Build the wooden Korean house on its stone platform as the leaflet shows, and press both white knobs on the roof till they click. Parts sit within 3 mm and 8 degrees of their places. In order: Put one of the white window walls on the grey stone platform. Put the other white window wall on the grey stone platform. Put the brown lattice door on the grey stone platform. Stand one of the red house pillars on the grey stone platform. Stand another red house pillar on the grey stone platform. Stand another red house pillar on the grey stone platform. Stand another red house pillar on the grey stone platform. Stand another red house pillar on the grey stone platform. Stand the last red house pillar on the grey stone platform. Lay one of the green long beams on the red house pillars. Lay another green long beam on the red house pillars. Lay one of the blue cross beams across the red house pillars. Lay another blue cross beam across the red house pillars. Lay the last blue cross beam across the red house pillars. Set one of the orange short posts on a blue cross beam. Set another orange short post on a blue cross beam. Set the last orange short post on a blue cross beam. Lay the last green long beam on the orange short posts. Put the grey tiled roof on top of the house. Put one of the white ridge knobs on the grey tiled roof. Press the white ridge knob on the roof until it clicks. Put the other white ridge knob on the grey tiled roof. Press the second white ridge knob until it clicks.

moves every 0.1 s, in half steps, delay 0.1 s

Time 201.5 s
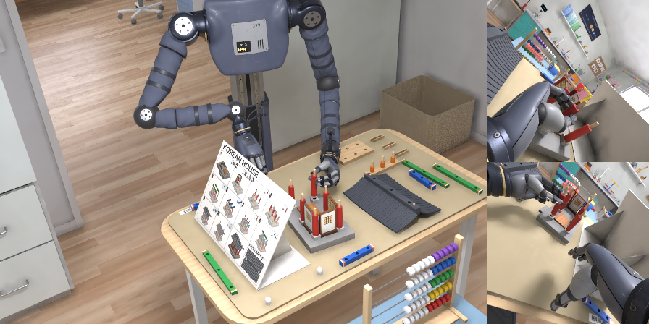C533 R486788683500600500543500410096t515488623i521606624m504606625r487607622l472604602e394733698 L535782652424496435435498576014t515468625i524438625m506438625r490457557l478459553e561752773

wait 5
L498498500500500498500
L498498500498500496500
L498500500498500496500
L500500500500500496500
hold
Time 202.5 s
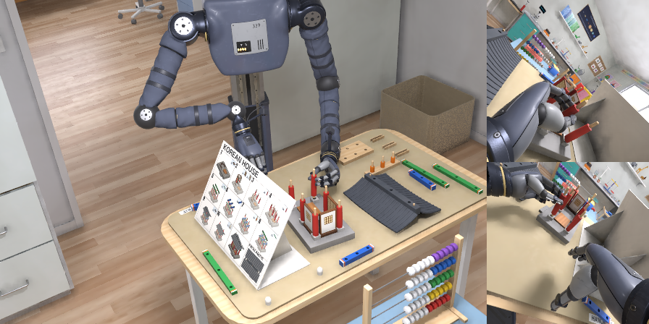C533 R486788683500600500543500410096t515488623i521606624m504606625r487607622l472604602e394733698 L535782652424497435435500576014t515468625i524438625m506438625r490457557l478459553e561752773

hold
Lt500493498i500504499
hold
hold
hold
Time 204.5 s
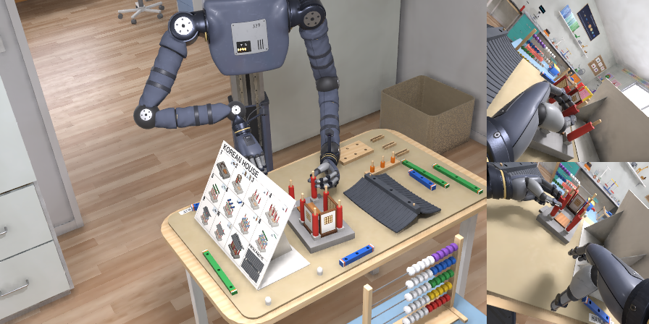C533 R486788683500600500543500410096t515488623i521606624m504606625r487607622l472604602e394733698 L535784652424498435435500576015t514468625i524438625m506438625r490457557l478459553e561752772

hold
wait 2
L500502500
L500504500
L500506500
hold
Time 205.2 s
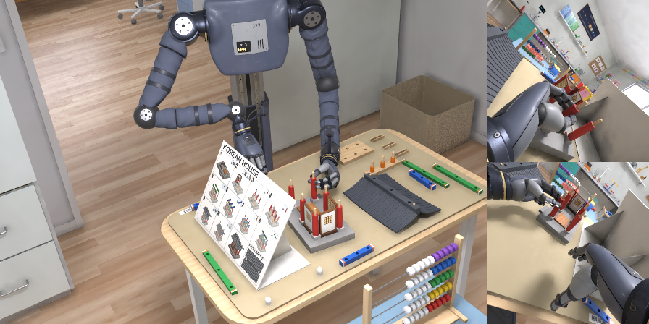C533 R486788683500600500543500410096t515488623i521606624m504606625r487607622l472604602e394733698 L535785652424498435435500576015t514468625i524438625m506438625r490457557l478459553e561752772

hold
L500500500
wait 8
L500502500t501494499i499503500m500503499
Lt500498500i500501500m500501500
Lt500501500i500499500m500499500
Lt500502500i500498500m500498500
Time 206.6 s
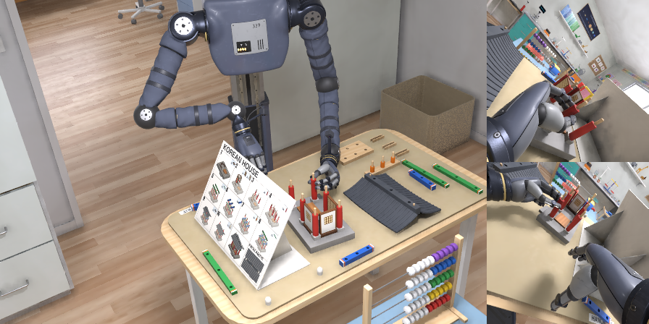C533 R486788683500600500543500410096t515488623i521606624m504606625r487607622l472604602e394733698 L535785652424498435435500576015t514468625i524438626m506438625r490457557l478459553e560752771

Lt500503500i500496500m500496500
Lt500504500i500495500m500495500
Lt500508500i500493500m500494500r500500503l500500502
Lt501506499r500500504
Lm500497500r500500504l500502505
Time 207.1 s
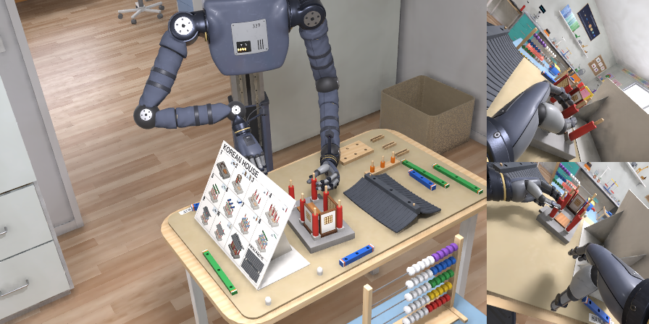C533 R486788683500600500543500410096t515488623i521606624m504606625r487607622l472604602e394733698 L535785652424498435435500576026t514474625i524432625m506432625r490457558l478459553e560752771

Lr500503504
Lr500502504l501501504
hold
Lr500500502
Lr500500502l500500501
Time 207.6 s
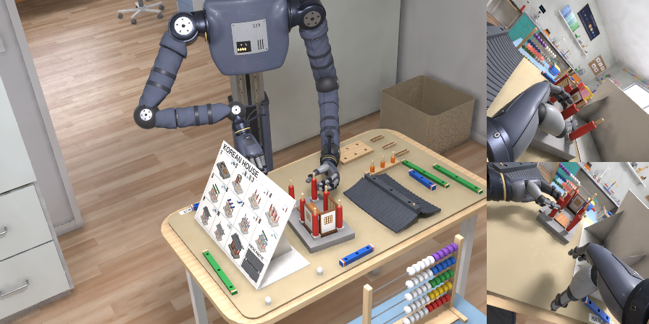C533 R486788683500600500543500410096t515488623i521606624m504606625r487607622l472604602e394733698 L535785652424498435435500576033t515477624i524429625m506429625r490460566l479461559e560752771

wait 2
L506500506
L513498513
L521496517
L527496522e513494519
L527498524e513494521
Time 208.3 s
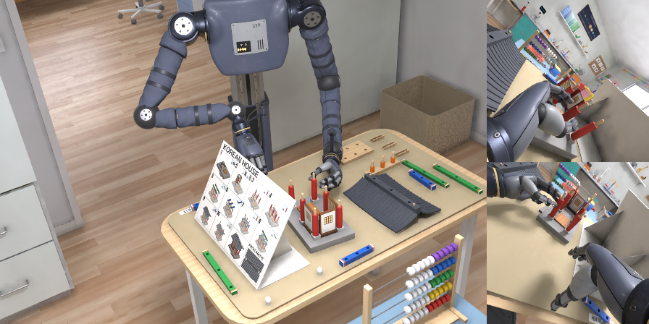C533 R486788683500600500543500410096t515488623i521606624m504606625r487607622l472604602e394733698 L538785655424498435435500576033t515477624i524429625m506429625r490460566l479461560e562752773

L525498521e515492519
L519498517e513494513
L513498511e508496508
hold
hold
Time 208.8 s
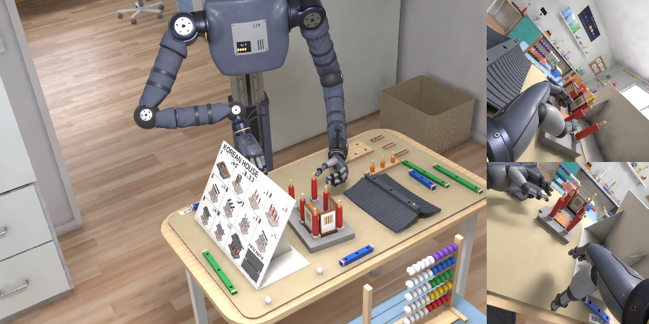C533 R486788683500600500543500410096t515488623i521606624m504606625r487607622l472604602e394733698 L543784659424498435435500576033t515477624i524429625m506429625r490460566l479461560e565750778

hold
R502500498500502498500t500508501i500492501m500492500r500492500l500494503 L510484509506496498500
R504498496498502496500t500511501i500488501m500488500r500488500l500491505 L519466519514492497500
R504496494496502494500t500511501i500487501m500488500r500488500 L528454528520488495500
R504496492496502494500t500512500i500489500m500488500r500488500l501494503 L532448530524484495500
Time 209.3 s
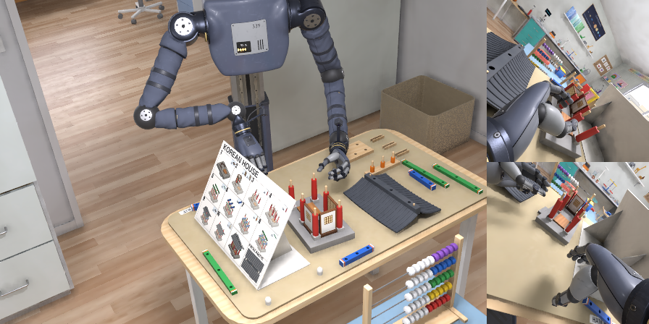C533 R487787682502600499543499410085t515497624i521596626m504597625r488597622l472598606e394733698 L546780662427504432432496573033t515477624i524429625m506429625r490460566l479461560e567748783

R505498490496504494500t500512500i500488500m500488500r500488500l501492503 L537452524526484494500
R505498490496504492500t500512500i500489500m500488500r500488500l501490502 L537460518528484494500
R506498492496502492500t500512500i500489500m500488500r500488500l500489501 L537466512528482494500
R506498492496502494500t500511500i500488500m500488500r500488500l500488500 L535470512526482494500
R505496490496504492500t500510500i500490500m500489500r500489500l500488500 L533472512526484496500
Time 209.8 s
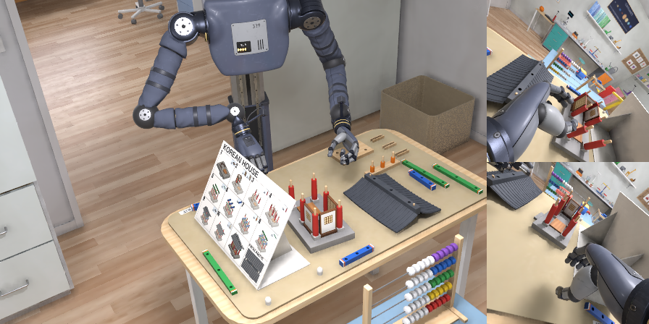C533 R488787680508600496540493409050t515514624i521579626m504579625r488579622l473583609e393733700 L557769667439527425421483559033t515477624i524429625m506429625r490460566l479461560e570741796

R505496490496504492500t500508500m500495500r500495500l500495500 L533474512526484496500
R505498490496502494500t500502500m500496500r500497500l500495500 L535474510526482494500e516494497
R507498490496502494500t500503500 L538476508526482494500e521498489
R507498490496504492500t500505499i500496499m500497499 L538478508528484494500e521502481
R506496492496504492500t500502500i500499500m500499500 L538482508528484494500e519504475
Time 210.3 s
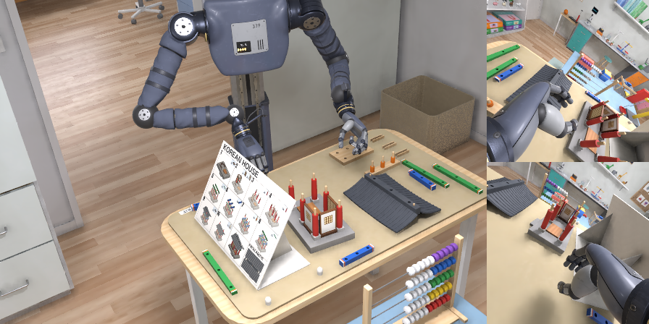C533 R490786677515599492537487408033t515522624i521570626m504570625r488571622l473573609e393733701 L567763670453548426412475540033t515477624i524429625m506429625r490460566l479461560e574739796

R506496492494502492500 L538482508528484494500e522504469
R504498492496502492500i500502500m500501500 L538482508526484494500e524506463
R505500490496504494500m500501500 L540484506526482494500e527506457
R505498490496504494500 L544486507528482494500e527506451
R506498492496504492500 L546486505528484496500e527504447
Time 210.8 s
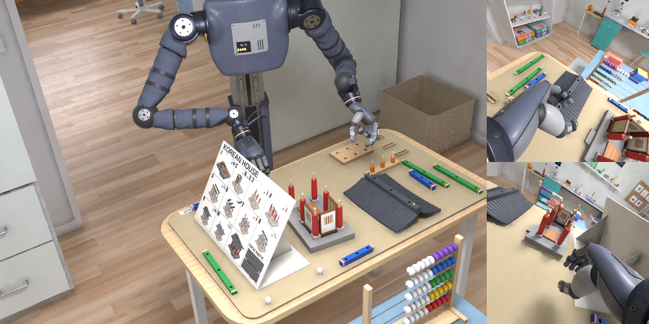C533 R492785675521597488533482407031t515524624i521570625m504570625r488571622l473573609e392734702 L578759673467568435406473519033t515477624i524429625m506429625r490460566l479461560e580741788

R504498492496502492500 L548488505528484496500e529502446
R507496490496502492500 L552492507528484494500e531498446
R507496490496504494500 L556492505528484494500e531496446
R506498492496504494500 L560494503528482494500e531492446
R504498492496502492500 L564494504528482494500
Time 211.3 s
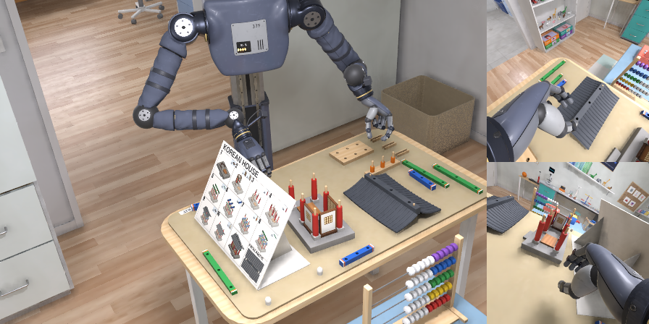C533 R494784672527595484528477407031t515524624i521570625m504570625r488571622l473573609e392735703 L593757675480585451403475497033t515477624i524429625m506429625r490460566l479461560e588741774

R504498492496502492500 L566494504528484494500
R504498492496504494500 L568492502526484494500
R506498492494504492500 L570494502526484494500
R506498492494504492500 L574496502528484494500
R506498492496502494500 L578494501528482494500e537468452
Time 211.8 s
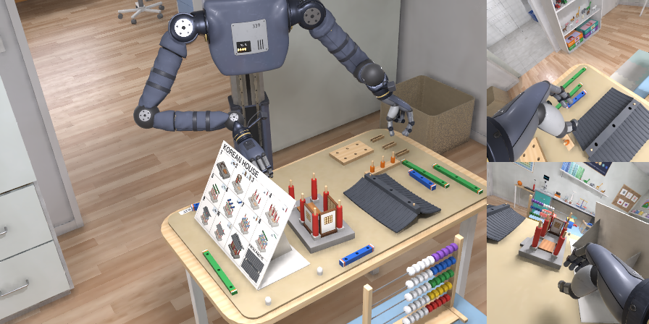C533 R495784670534592480524471407031t515524624i521570625m504570625r488571622l473573609e393736705 L611756677491595472404484477033t515477624i524429625m506429625r490460566l479461560e595737761

R507498490496502494500 L580494499528482494500e547454457
R505498490496504492500 L584496501526484494500e558434463
R504500492496504492500 L584496503526484494500e558430469
R502500494 L568496504520488495500e538448472
R502498496498502496500 L546498501512492497500e517472479
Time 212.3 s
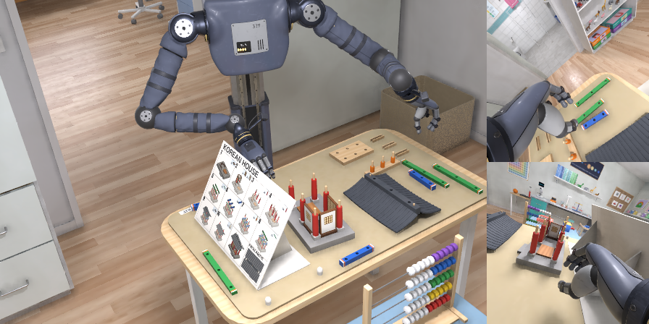C533 R497783667539589476519467408031t515524624i521570625m504570625r488571622l473573609e393737706 L634755678499600496409498459033t515477624i524429625m506429625r490460566l479461560e608723750

L520500499506496498500e507488488
hold
hold
hold
hold
